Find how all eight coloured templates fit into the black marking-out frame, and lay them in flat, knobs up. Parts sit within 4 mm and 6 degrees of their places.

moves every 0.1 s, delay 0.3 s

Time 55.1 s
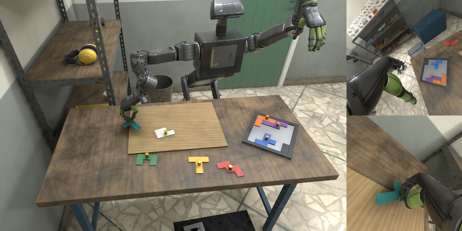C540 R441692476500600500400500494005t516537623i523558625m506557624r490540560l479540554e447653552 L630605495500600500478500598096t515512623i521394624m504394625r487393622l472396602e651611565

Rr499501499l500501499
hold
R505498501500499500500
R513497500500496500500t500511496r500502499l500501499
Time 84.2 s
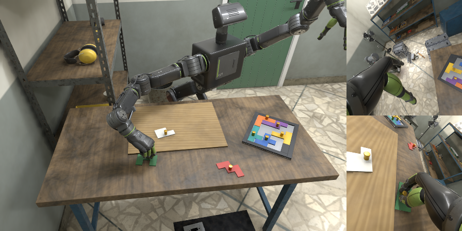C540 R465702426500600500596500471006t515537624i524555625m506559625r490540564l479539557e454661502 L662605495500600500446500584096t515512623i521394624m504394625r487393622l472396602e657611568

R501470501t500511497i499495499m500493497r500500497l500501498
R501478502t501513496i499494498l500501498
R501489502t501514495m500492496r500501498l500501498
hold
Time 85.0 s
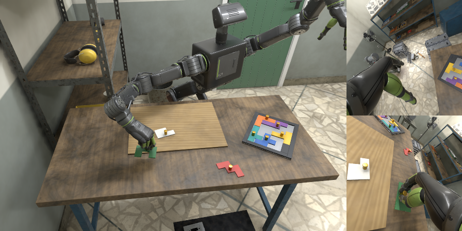C540 R465689426500600500596500471005t515537624i524555625m507559625r490541557l478541552e456658500 L662605495500600500446500584096t515512623i521394624m504394625r487393622l472396602e657611568

R523489504500509500500r500502499
R539491506500515501500
R551493507499519501500
R560495508499523500500e493513513
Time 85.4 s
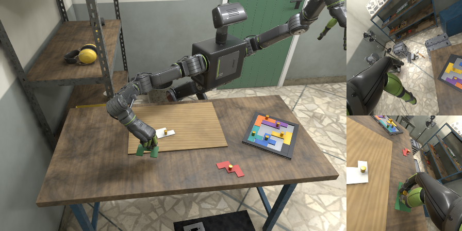C540 R469687426500600500594500467005t515537624i524555625m506559625r490542556l478542551e455659501 L662605495500600500446500584096t515512623i521394624m504394625r487393622l472396602e657611568

R565497509500525500500e498509507
R566498509500525500500
R567498508499525500500
R567499509500526500500
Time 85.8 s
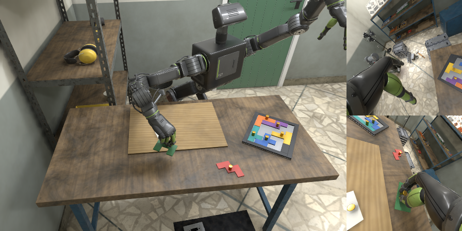C540 R491685429498600500580501440004t515537623i524555625m506559625r490543556l478542551e451664507 L662605496500600500446500584096t515512623i521394624m504394625r487393622l472396602e657611568

R566498509500526499500
R566498509499526500500
R567498509499526500500e537467464
R567498509499526500500e548462462
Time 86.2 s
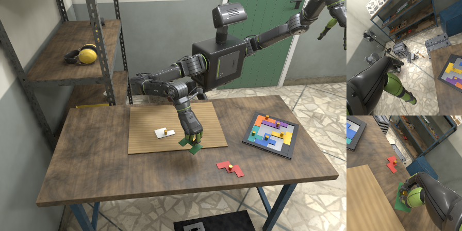C540 R519685433497600501553502415004t515538623i523555625m506559625r490543556l478542551e454661503 L662605496500600500446500584096t515512623i521394624m504394625r487393622l472396602e657611568

R566497509499526500500e559462463
R566499509500525500500e569467466
R566499509499525500500t500513496i499494498e577472472
R567498509499526500500e584477479
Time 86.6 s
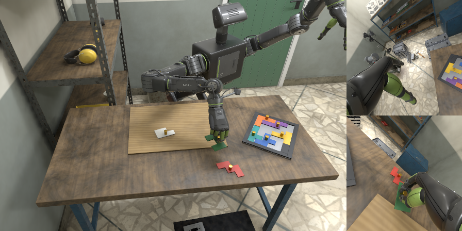C540 R548685436497600501518501402004t515538623i523555625m506559625r490543556l478542551e469647488 L662605495500600500446500584096t515512623i521394624m504394625r487393622l472396602e657611568

R566498510499526500500e588485487
R566498510499525501500e589492496
R565499510499525501500e590497505
R563500509499524501500e588504514
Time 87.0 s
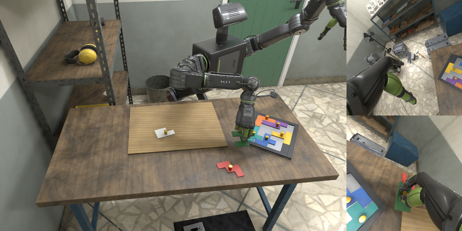C540 R576685439497600501480500402004t515537624i524554624m506559625r490543556l478542551e502635476 L662605495500600500446500584096t515512623i521394624m504394625r487393622l472396602e657611568

R558502508499522500500e582511521
R550508508499519500500e572518525
R538512506499515500500e558520525
R520513503499508500500
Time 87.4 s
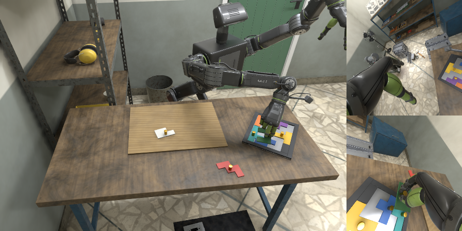C540 R603685442495600502446499416004t515538624i524553624m506559625r490543556l478542551e539633477 L662605496500600500446500584096t515512623i521394624m504394625r487393622l472396602e657611568

R506511501
R499506500
R498501500
R499499500
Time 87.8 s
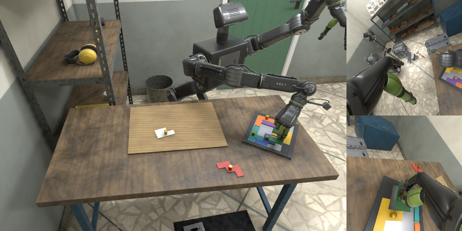C540 R618691445495600502432498427004t515538624i524553624m506559625r490543556l478542551e564640487 L663605496499600500446500584096t515512623i521394624m504394625r487393622l472396602e657611568

hold
R499499501500501500500
hold
hold
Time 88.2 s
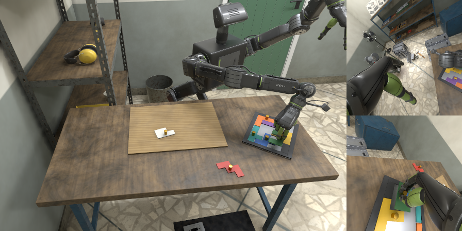C540 R617692444495600501432498427004t515538624i524553624m506559625r490543556l478542551e564642486 L662605496499600500446500584096t515512623i521394624m504394625r487393622l472396602e657611568

hold
R499498500
R499499500500499500500
R499501500499497501500
R499505500499497501500
R500510499500498501500t499512495i498496498
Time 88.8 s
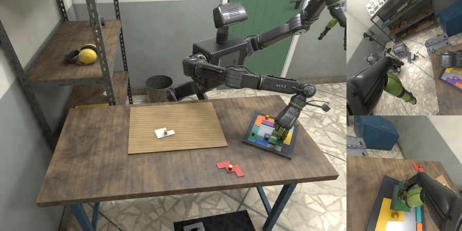C540 R617692444495600501431498428004t515538624i524553624m506559625r490543556l478542551e564642487 L662605496499600500446500584096t515512623i521394624m504394625r487393622l472396602e657611568

R499512500500498501500
R499510501
R499505500
R499502500
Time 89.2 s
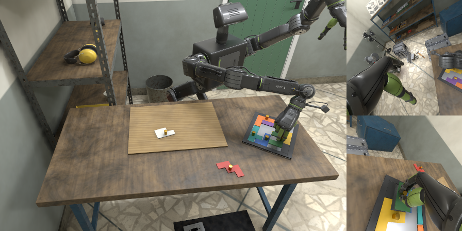C540 R618695444494600501434497425004t515538624i524553624m506559625r490543556l478542551e564643486 L662605496499600500446500584096t515512623i521394624m504394625r487393622l472396602e657611568

hold
hold
hold
hold
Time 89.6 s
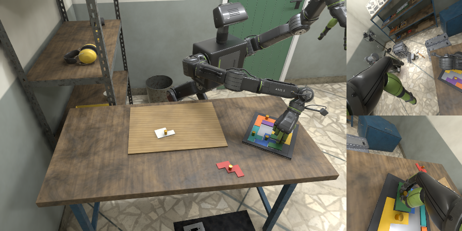C540 R618698444493600500435496424004t514537623i523553624m506559625r490543556l478542551e564645486 L662605496499600500446500584096t515512623i521394624m504394625r487393622l472396602e657611568

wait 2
Rt501513495m500490495
hold
R497499501
hold
R498499500
hold
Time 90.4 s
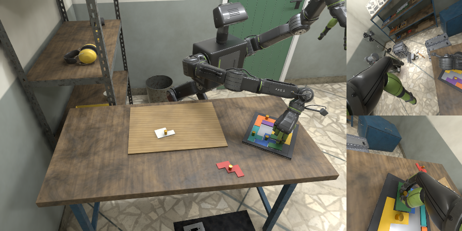C540 R618698444493600500435496424004t514537623i523553624m507559625r490543556l478542551e564645486 L662605496499600500446500584096t515512623i521394624m504394625r487393622l472396602e657611568

hold
R500499501500503501500
R500499501499506501500
R500501501499505501500t502513496
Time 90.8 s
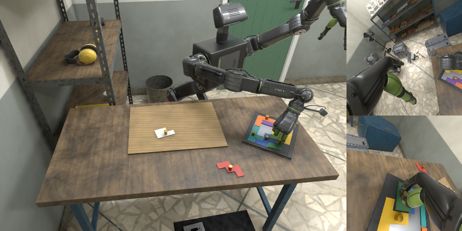C540 R617698444493600500435496424004t514537623i523553624m507559625r490543556l478542551e563645485 L662605496499600500446500584096t515512623i521394624m504394625r487393622l472396602e657611568

R499502501499503501500
R499503501500502501500
R499503500e503510501
Re501510499
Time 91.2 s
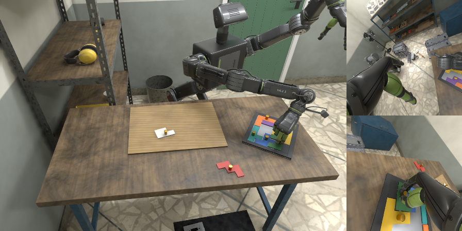C540 R618699444492600500430494429004t514537623i523553624m507559625r490543556l478542551e566646487 L663605496499600500446500584096t515512623i521394624m504394625r487393622l472396602e657611568

R498500500
hold
hold
R499499501
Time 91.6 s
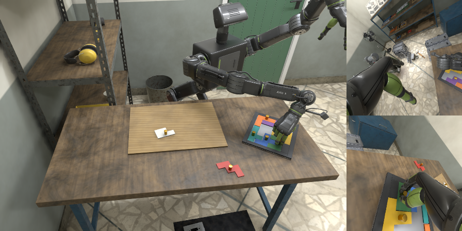C540 R618700444491600500429494429004t514537624i523553624m507559625r490543556l478542551e567649487 L662605496499600500446500584096t515512623i521394624m504394625r487393622l472396602e657611568

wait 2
Rt501507498i500498499m499495498
Rt500499500i500499500m500499500
Rt500498500i500502500m500502500
Rt500496500i500504500m501504500
R499500501t500490500i500513500m500510499r500499502l500499501
Rt501490501i501515501m500510500r500496504l501497503
Rt501493500i500510501m500505500r500499505l500499504
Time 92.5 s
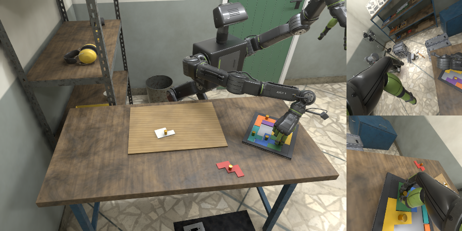C540 R618700444491600500429494430007t514535624i523554624m506560626r490543556l478542551e567649487 L662605496499600500446500584096t515512623i521394624m504394625r487393622l472396602e657611568

Rt501495500r500499503l500499503
Rt501496500m500499500r500501504l500501504
Rt500496501l501499504
R498494501r500501503l501499504
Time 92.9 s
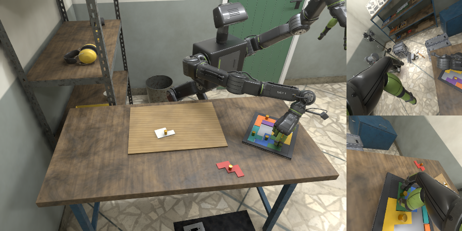C540 R618700444491600500429494430027t515527624i524568625m507570625r490540560l478540554e567650487 L662605496499600500446500584096t515512623i521394624m504394625r487393622l472396602e657611568

R499485501r500500502
R495474498500496500500t500501500
R489465495500489499500r500499501
R480468490501480499500t500502500r500499501
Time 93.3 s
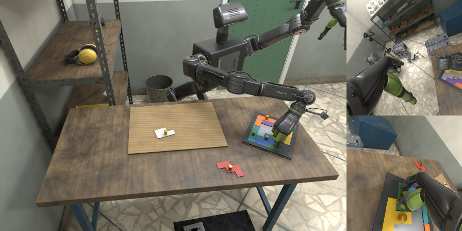C540 R618700444491600500429494429031t515523624i523569625m507569625r490541564l479539558e567649487 L662605496499600500446500584096t515512623i521394624m504394625r487393622l472396602e657611568

R471478485502472499500
R466489483503467498500t500501500
R466496482503465498500
R466498483503464498500
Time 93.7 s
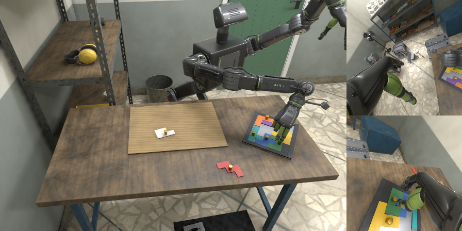C540 R614688441492600499442495419030t515524625i523569625m507569625r490541565l479539559e558641483 L663605496499600500446500584096t515512623i521394624m504394625r487393622l472396602e657611568

R466499484502464499500
R466498484502465499500
R467499483502465498500
R467499483502464498500
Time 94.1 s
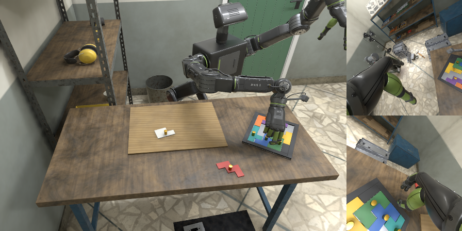C540 R600685434494600500489499401030t515524625i523569625m507569625r490540566l479539560e529639473 L662605495499600500446500584096t515512623i521394624m504394625r487393622l472396602e657611568

R467499483501464499500
R467499483501464499500
R467500483501465499500
R466499483501464499500
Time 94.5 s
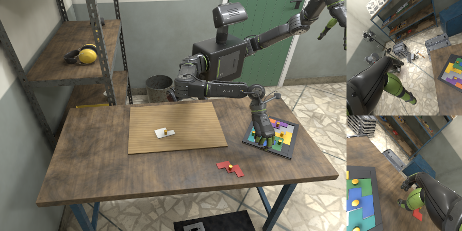C540 R585685426496600500541502409030t515524625i523569625m507569625r490540566l479539560e504645472 L662605496499600500446500584096t515512623i521394624m504394625r487393622l472396602e657611568

R467499483501464499500
R467500484501464499500
R468501484500464499500
R472506486500467498500
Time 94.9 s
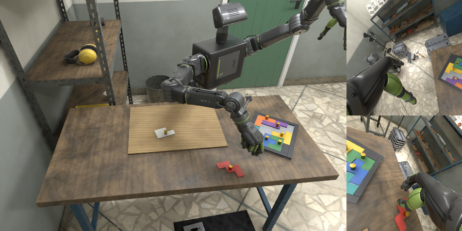C540 R571685418497600500581503442030t515524625i523569625m507569625r490540566l479539560e492651475 L662605495500600500446500584096t515512623i521394624m504394625r487393622l472396602e657611568

R477514489500473499500
R484518493499482500500
R493517498499492500500
R498511501
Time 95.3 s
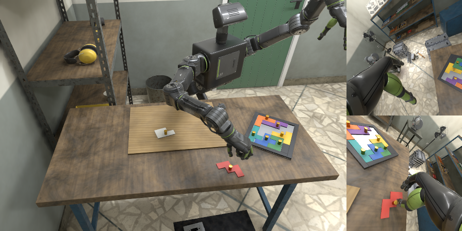C540 R558687411500600501599500489030t515524625i523569625m507569625r490540566l479539560e496655473 L662605495500600500446500584096t515512623i521394624m504394625r487393622l472396602e657611568

R499504502
hold
hold
R501499501
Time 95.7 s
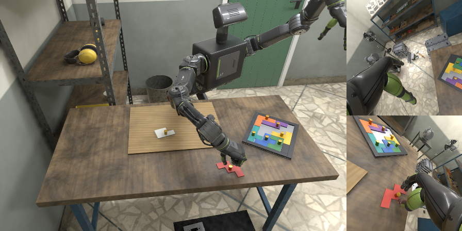C540 R554694409500600500600500505030t515524625i523569625m507569625r490540566l479539560e500658472 L662605495500600500446500584096t515512623i521394624m504394625r487393622l472396602e657611568

hold
hold
hold
R500498502500499500500
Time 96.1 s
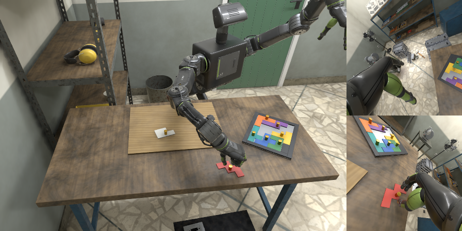C540 R554694409500600500600500505030t515524625i523569625m507569625r490540566l479539560e500658472 L662605495500600500446500584096t515512623i521394624m504394625r487393622l472396602e657611568

R500500502
R501507502e500500500
R502515503
R501517502
R501515502
R500509502
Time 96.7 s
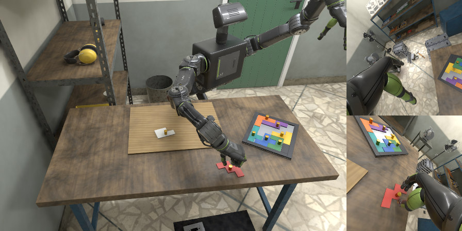C540 R554696409500600500600500506030t515524625i523569625m507569625r490540566l479539560e500658472 L662605495500600500446500584096t515512623i521394624m504394625r487393622l472396602e657611568

hold
hold
hold
hold
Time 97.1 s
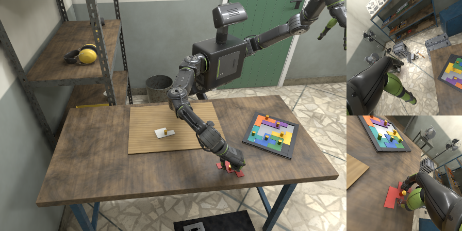C540 R554702409500600500600500506030t515524625i523569625m507569625r490540566l479539560e499661472 L662605495500600500446500584096t515512623i521394624m504394625r487393622l472396602e657611568

hold
R501498502
R502498502
hold
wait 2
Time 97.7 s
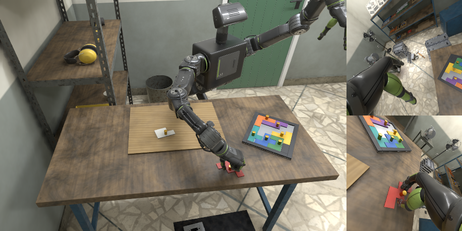C540 R554702409500600500600500506030t515524625i523569625m507569625r490540566l479539560e499661472 L662605495500600500446500584096t515512623i521394624m504394625r487393622l472396602e657611568

Rt500513500i500489500m500488500
hold
Rt500506500i500492500m500492500
Rt501506498i500498499m499497499
Rt501511496i499497498m499496497r500500497l500500498
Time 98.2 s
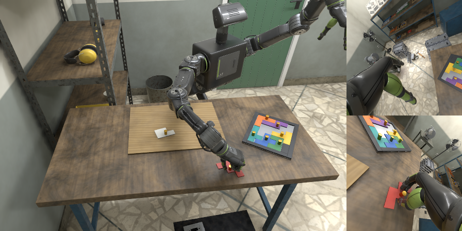C540 R554702409500600500600500506018t515531625i523563625m507563626r490540566l479539560e499661472 L662605495500600500446500584096t515512623i521394624m504394625r487393622l472396602e657611568

Rt501509497i500498499m500497498l501500497
R500497502t500508497i499496499m500496498r500500497
R500494502t500508497i499495498r500500497l501501497
R500486501t500509497i499494498m500495498
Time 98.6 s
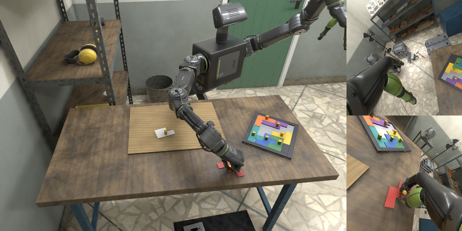C540 R554703409500600500600500506007t515537624i523559625m506558625r490540564l479539558e499661472 L662605495500600500446500584096t515512623i521394624m504394625r487393622l472396602e657611568

R500476501r500500497l500500498
R501470502r500500497l500500498
R501470502t501511496i499494498m499495498l500500498
R501478502t501513496i499493498m499494498r500501498l500501498
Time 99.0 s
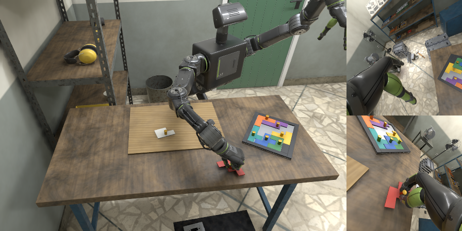C540 R554699409500600500600500506006t515537623i523559624m506558624r490540561l479540555e499660472 L662605495500600500446500584096t515512623i521394624m504394625r487393622l472396602e657611568

R500489501m500494497r500501498
R500496501m500494497l500501499
Rt501513495i498492497m500493497r499501499l500501499
hold
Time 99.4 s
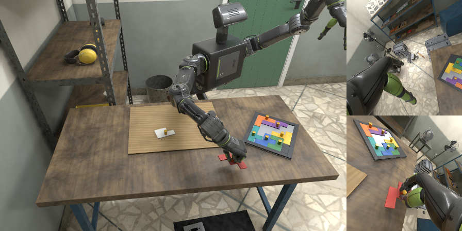C540 R554689409500600500600500506005t515538623i524559625m506558625r490541558l479540552e501655472 L662605496500600500446500584096t515512623i521394624m504394625r487393622l472396602e657611568

hold
R504494505500504500500r500502499l500501499
R510489509500509500500
R519489516499517500500e476497507
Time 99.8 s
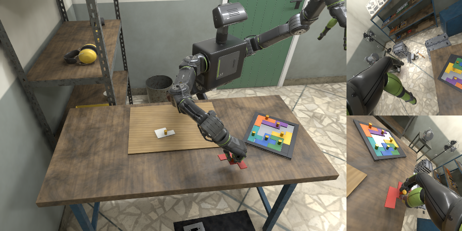C540 R554689409500600500600500506005t515538623i523558625m506558625r490542557l478541551e502655471 L662605495500600500446500584096t515512623i521394624m504394625r487393622l472396602e657611568

R527492523499524500500e472495509
R533495529499529500500
R537497531499531500500
R539498532500532499500
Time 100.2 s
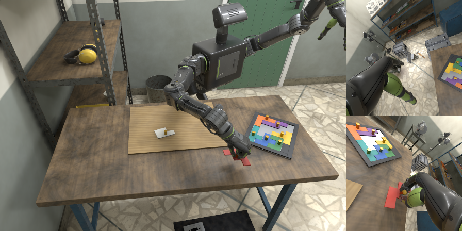C540 R560686414499600500599500488005t515538623i523558625m506557625r490543556l478542551e496654473 L662605495500600500446500584096t515512623i521394624m504394625r487393622l472396602e657611568

R539497532500533498500
R539498532500534498500
R541498533500535499500e532482493
R542498534499536499500
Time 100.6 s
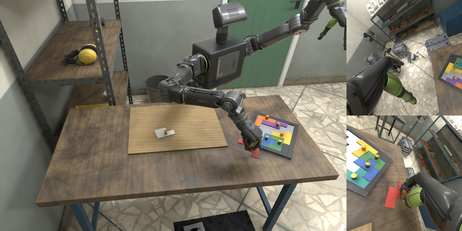C540 R576686426499600499583500445005t515538623i523558625m506558625r490543556l478542551e490651476 L662605496500600500446500584096t515512623i521394624m504394625r487393622l472396602e657611568

R542498535499537499500
R542498534499537499500t500513496i498491497
R542498534499537499500e572484503
R542498535500537499500e576487510
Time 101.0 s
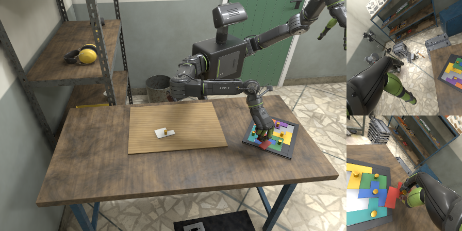C540 R593686440500600498545498411005t515538623i523558625m506557625r490543556l478542551e502645473 L662605495500600500446500584096t515512623i521394624m504394625r487393622l472396602e657611568

R541499534500537499500e576492517
R541500534500536498500e575491526
R540500533499535498500
R536502530499532499500
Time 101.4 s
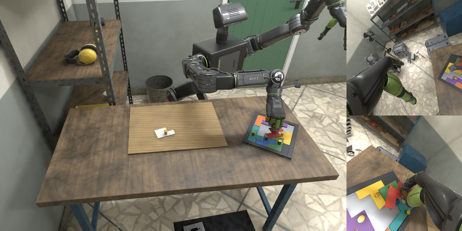C540 R611685454500600497492497400005t515537624i523558625m506557625r490543556l478542551e531638474 L662605495500600500446500584096t515512623i521394624m504394625r487393622l472396602e657611568

R530507527500527499500
R520511519500519499500
R509512509500510499500
R502510502
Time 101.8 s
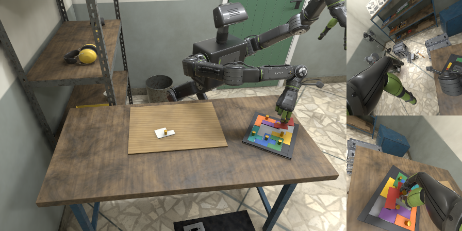C540 R627686467500600496446496416005t515537624i523558625m506557625r490543556l478542551e561638486 L663605496499600500446500584096t515512623i521394624m504394625r487393622l472396602e657611568

R499505500
R499501500500500500500
hold
hold
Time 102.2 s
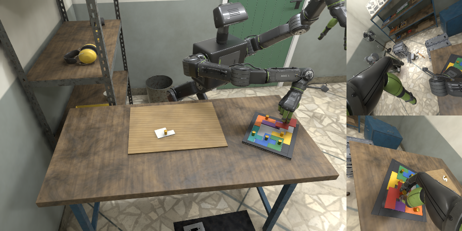C540 R632691471501600496435497424005t514537624i523558625m506557625r490543556l478542551e572643493 L662605496499600500446500584096t515512623i521394624m504394625r487393622l472396602e657611568

hold
hold
hold
hold
hold
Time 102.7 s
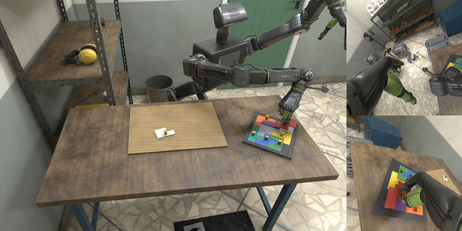C540 R632692471500600496435497424005t514537624i523558625m506557625r490543556l478542551e572643493 L663605496499600500446500584096t515512623i521394624m504394625r487393622l472396602e657611568

R497499500
hold
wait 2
R498501500499502501500
R498504500498504501500
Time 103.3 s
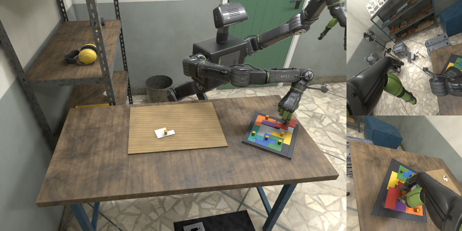C540 R631692471500600496435497424005t514537624i523558625m506557625r490543556l478542551e571643492 L663605496499600500446500584096t515512623i521394624m504394625r487393622l472396602e657611568

R498510500
R498513500499502500500
R498512501
R499507501
R499503501t500513495m500494497
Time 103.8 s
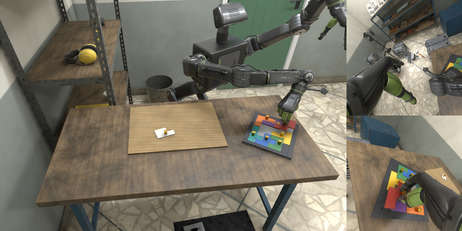C540 R631694471499600494432495427005t514537624i523558625m506557625r490543556l478542551e573645493 L663605496499600500446500584096t515512623i521394624m504394625r487393622l472396602e657611568

hold
hold
R498499500
hold
